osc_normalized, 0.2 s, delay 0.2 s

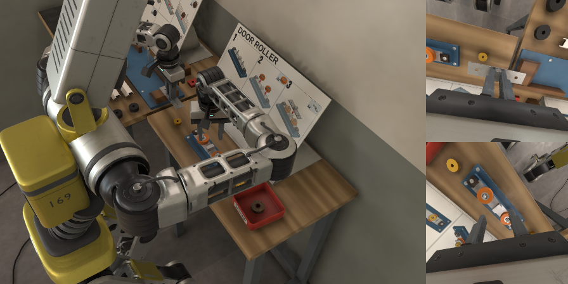R 377 27 92, 0 0 -100, -86 50 0, 47. L 372 244 97, 0 0 -100, 4 100 0, 11. Base. Camera -83 -646 970, 38 55 -74, 83 -56 1

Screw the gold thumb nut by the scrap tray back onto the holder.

[0.004, -0.150, 0.005, -0.008, 0.004, -0.061, 0.19, 0.007, -0.079, -0.002, 0.000, 0.000, 0.000, 1.00, 0.000, 0.000, 0.000]
